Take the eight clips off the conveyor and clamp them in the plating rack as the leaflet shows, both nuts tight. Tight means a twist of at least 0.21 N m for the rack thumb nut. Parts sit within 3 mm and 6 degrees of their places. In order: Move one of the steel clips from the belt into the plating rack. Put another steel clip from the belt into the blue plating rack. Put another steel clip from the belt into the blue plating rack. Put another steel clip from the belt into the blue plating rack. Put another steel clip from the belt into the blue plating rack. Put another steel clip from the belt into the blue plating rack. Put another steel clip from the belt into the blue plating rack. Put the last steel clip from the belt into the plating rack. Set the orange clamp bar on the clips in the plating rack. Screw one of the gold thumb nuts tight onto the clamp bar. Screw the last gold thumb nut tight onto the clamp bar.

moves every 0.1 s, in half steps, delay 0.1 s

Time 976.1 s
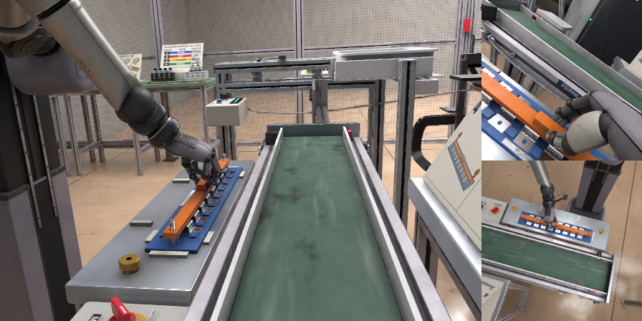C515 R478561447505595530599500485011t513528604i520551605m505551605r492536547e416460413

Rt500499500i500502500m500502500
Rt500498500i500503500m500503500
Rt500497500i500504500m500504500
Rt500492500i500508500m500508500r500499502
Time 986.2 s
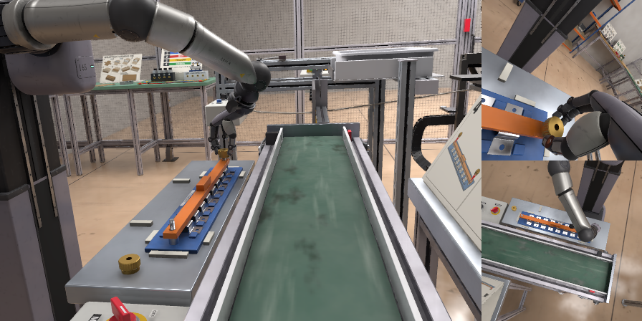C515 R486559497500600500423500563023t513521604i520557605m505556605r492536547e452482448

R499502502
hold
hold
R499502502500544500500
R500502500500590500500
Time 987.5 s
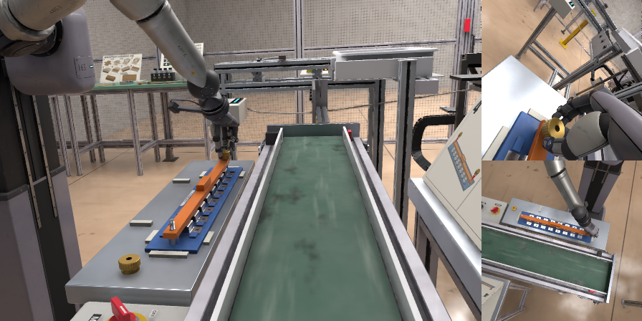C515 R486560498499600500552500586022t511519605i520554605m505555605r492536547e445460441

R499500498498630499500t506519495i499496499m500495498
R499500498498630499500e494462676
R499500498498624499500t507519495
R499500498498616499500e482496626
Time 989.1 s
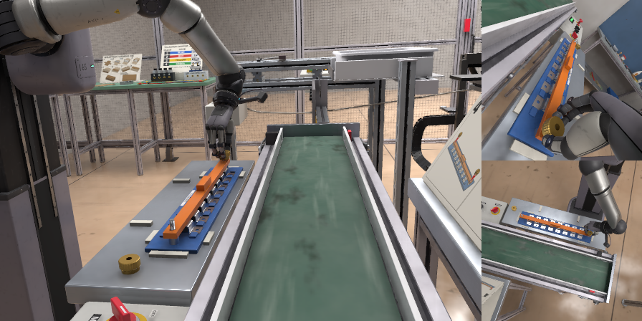C515 R486560497500600500450500414022t514521604i520556605m505556605r492536547e455471478

R499500502500628500500
R499500502500628500500
R499500502500628500500e498530420
R498500501500628500500e491530395
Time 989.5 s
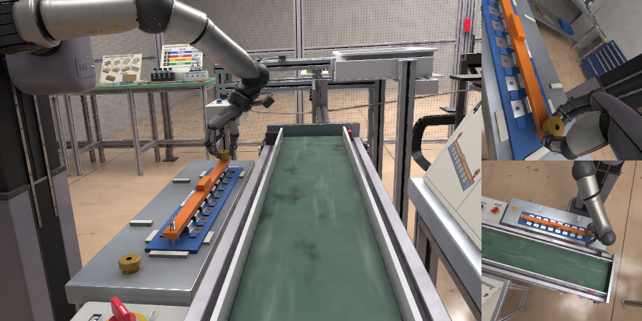C515 R486560497501600500403501477022t514521604i520557605m505556604r492536547e456479471

R498500501502628499500e480524381
R498500501502628499500
R498500501500628500500t501517495i498491498m501494498e462506382
R498500501500628500500
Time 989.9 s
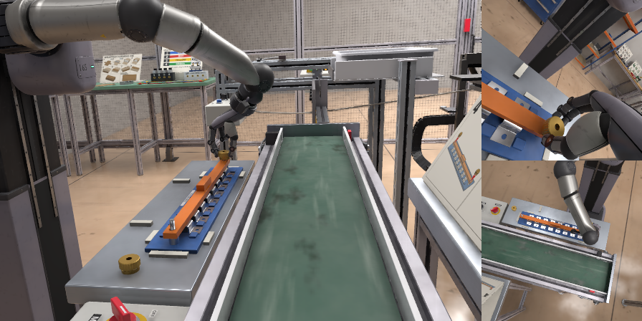C515 R486560497501600499416501554022t514521604i520556605m505555604r492536547e453482452

R498500501502606501500
R498500501502562499500
hold
hold
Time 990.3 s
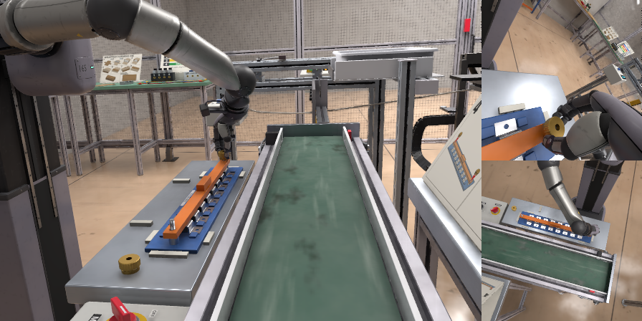C515 R486560497500600500466500594023t513521604i520556605m506556605r492536547e447481437

R499500502500500500500
hold
Rt501508498i499496499m500496499
Rt500499500i500499500m500499500
Rt500499500i500502500m500502500
Rt500498500i500503500m500503500
Rt500497500i500504500m500504500
Rt500495500i500506500m500506500r500499502
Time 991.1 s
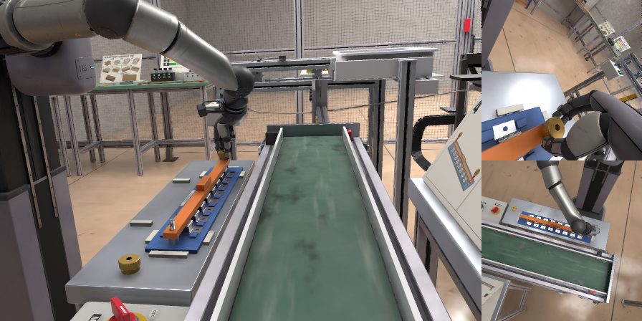C515 R486560497500600500468500595027t512519604i520558606m506558605r492536547e446481436

Rt500496500m500504500r500499504
Rt500498500i500503500r500499504
Rr500499505
Rr500499505
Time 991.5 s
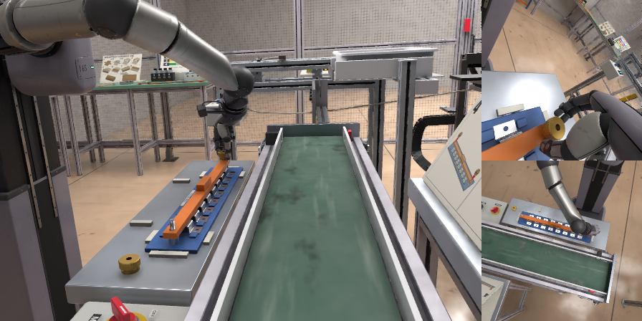C515 R486560497500600500468500595036t512515604i520564606m506563605r492535550e446481436

R499500502500476500500
R499500502499434498500
R499500502499396498500r500500501
R499498502500378500500
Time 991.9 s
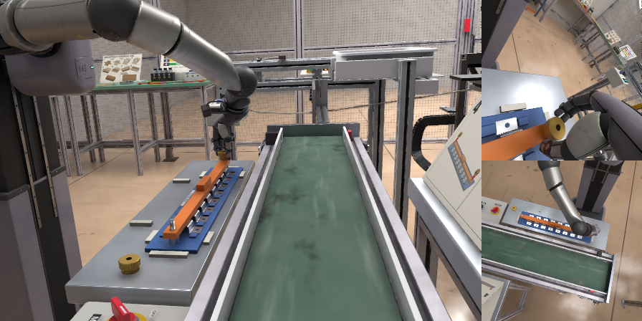C515 R486561497500600500453500588036t512515604i520564606m506563605r492534555e448482439

R499498502500372500500
R499498502500372500500
R499498502498372501500
R497498503498372501500
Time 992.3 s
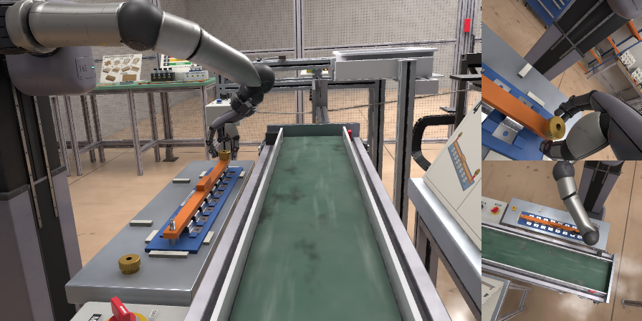C515 R486561497501600501405501530036t512515604i520564606m506563605r492534555e454486455

R497498503498370501500
R498498501498370499500
R498498501498370499500
R500498500499372498500
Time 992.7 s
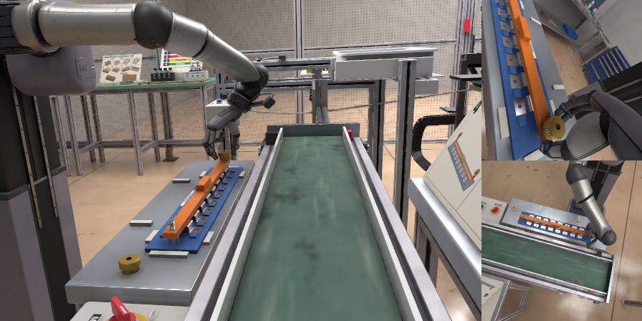C515 R486561497500600501412500452036t512515604i520564606m506563605r492534555e456485468

R499498502500372500500
R498498501500372500500
R498498501498372501500
R498498501500372500500
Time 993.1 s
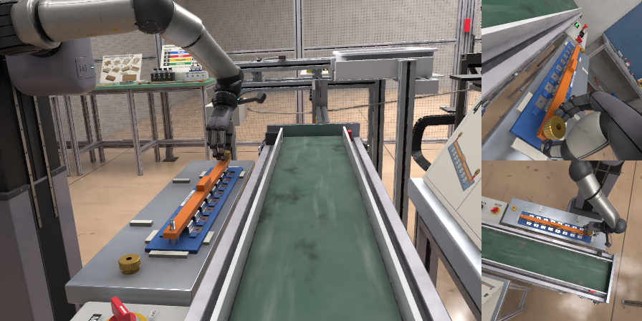C515 R486561497500600501474501403036t512515604i520564606m506563605r492534555e456477469

R498498501500374500500
R498498501500374500500
R498498501500374500500
R499498502500372500500
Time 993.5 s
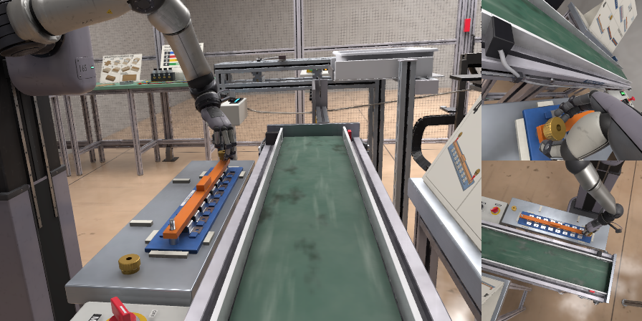C515 R486561497500600500552500414036t512515604i520564606m506563605r492534555e454468464

R499498502500372500500
R498498501500372500500
R498498501500372500500
R498500501500372500500
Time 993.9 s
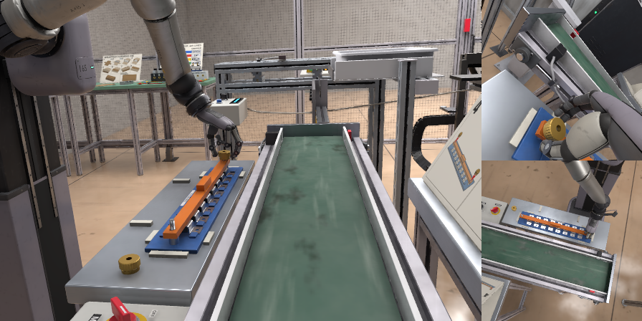C515 R486560497500600500598500478036t512515604i520564606m506563605r492534555e450460455

R498500501502372499500
R500498500502374499500
R500498500500374500500
R502498499500374500500
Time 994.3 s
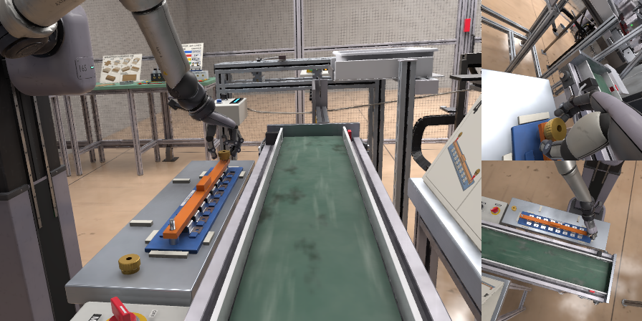C515 R486560498500600500583500555036t512515604i520564606m506563605r492534555e445457445

R502500499500372500500
R501500498500372500500e516546499
R499500498500372500500
R500498500501372502500
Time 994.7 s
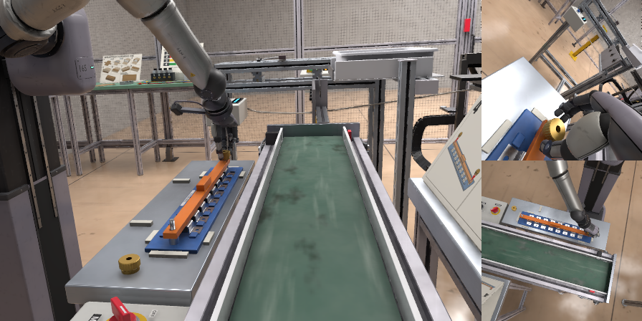C515 R486561497500600499518501598036t512515604i520564606m506563605r492534555e446463441

R499498502501372502500
R499498502500372500500
R497498503500398500500
R497498503498440501500
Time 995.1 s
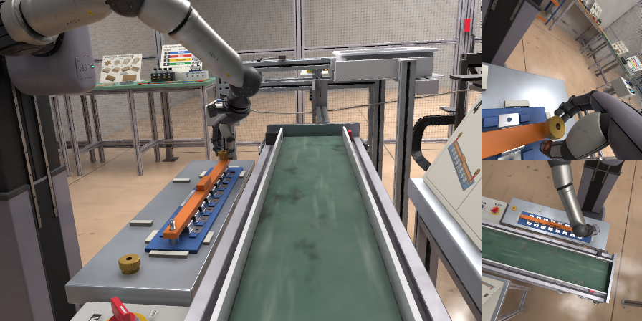C515 R486561497501600500441500581036t512515604i520564606m506563605r492534555e452472450

hold
hold
hold
hold
